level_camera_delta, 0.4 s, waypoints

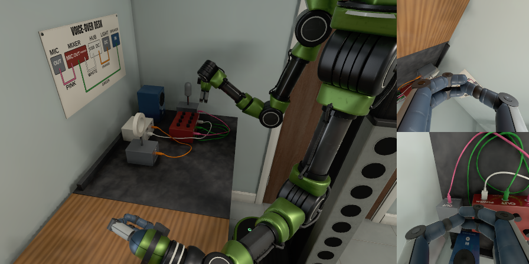R 42 535 1150, -8 97 25, -13 23 -96, 0, tips 0 -6 128, 12 2 130, -12 3 130. L -163 462 341, -73 20 65, -54 -75 -37, 0, tips 0 4 129, 12 -2 130, -12 -3 130. Base. Camera 688, 1 54 84, 100 -2 0

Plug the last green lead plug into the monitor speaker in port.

R586499502472498495500t500502498i500498499m500498499 L500500500t500498499i500499500m500501499 B500500500
